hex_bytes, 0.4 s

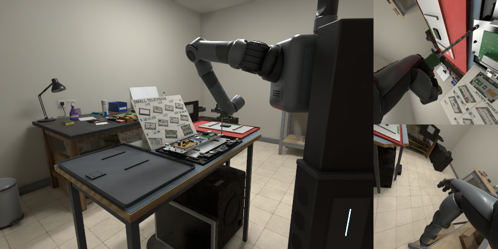R 982 186 1140, 0 100 0, -20 0 98, 96, tips 17 -26 116, 31 121 114, 6 122 115, -20 122 111. L 158 194 1260, -84 16 51, -54 -18 -82, 0, tips 23 -36 94, 25 -44 67, 6 -39 65, -13 -37 59. Base. Camera 370, 0 22 98, 100 1 0

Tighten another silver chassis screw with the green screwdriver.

8008008008008008000008008008008008008008008008008008008007DA70E7CDB79759887FFF800800800800800800800800800800800800800800800
